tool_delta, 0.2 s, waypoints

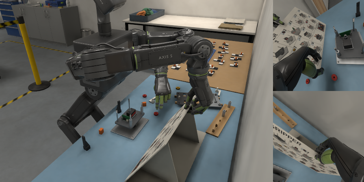R 178 414 600, -44 86 25, 75 51 -43, 0, tips 14 40 125, 23 54 125, 5 53 126, -10 43 56, -22 42 51. L 100 569 858, 0 100 0, -1 0 100, 30, tips 15 -24 124, 24 -69 125, 7 -69 125, -10 -40 66, -21 -39 59. Base. Camera 673, -1 50 87, 100 2 0

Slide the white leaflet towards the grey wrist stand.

R500500500t500498500i500502500m500502500r500500500l500500500 L500500500500500500501t500500500i500500500m500500500r500500499l500500500 B500500500
